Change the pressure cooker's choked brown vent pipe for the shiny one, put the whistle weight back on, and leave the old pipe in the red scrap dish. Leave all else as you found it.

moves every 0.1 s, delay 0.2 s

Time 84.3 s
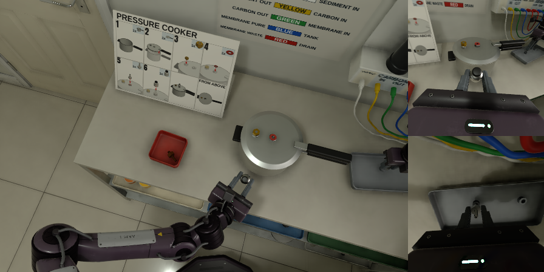C570 R653763322500600500600500496024e622660260 L530737304550543575583499445028e418688248

R499470498499496500500
R498467497499491500500
R496466497500484500500
R496467496500479500500
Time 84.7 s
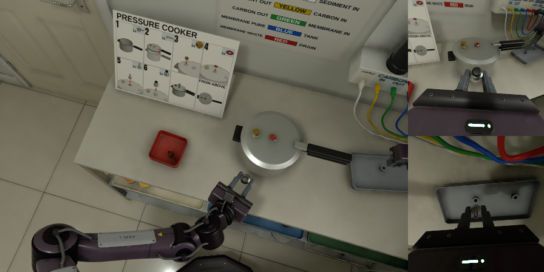C570 R653752322500600500600500501024e626653257 L530737304550543575583500445028e418688248

R496466496500477500500
R496466496500476500500
R496467497499476500500
R495469497499476500500
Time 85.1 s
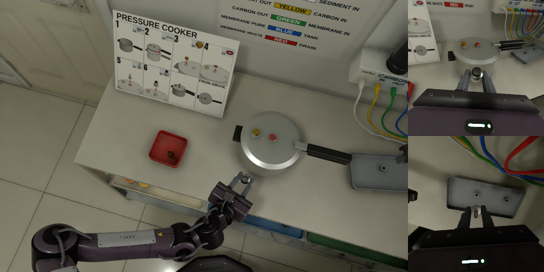C570 R651738321500600501595500533024e629645252 L530737304550543575583500445028e418688248

R490472499500475500500
R487477499500474500500
R483484500500473500500e497489502
R479489501500472500500e497491502
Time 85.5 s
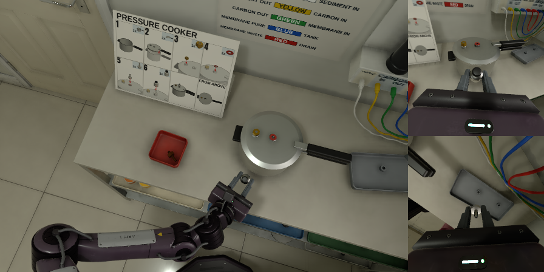C570 R649725321500600500575500566024e630640250 L530737304550543575583499445028e418688248

R475493502500472500500e496493504
R474496503500472500500
R474497504500471500500
R474497503500471500500
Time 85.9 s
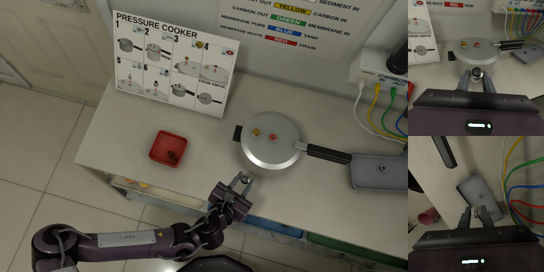C570 R640721322500600500541500591024e629637250 L530737304550543575583500445028e418689248

R474497503500472500500
R474497503500471501500
R473497502500471501500
R474497502501472500500
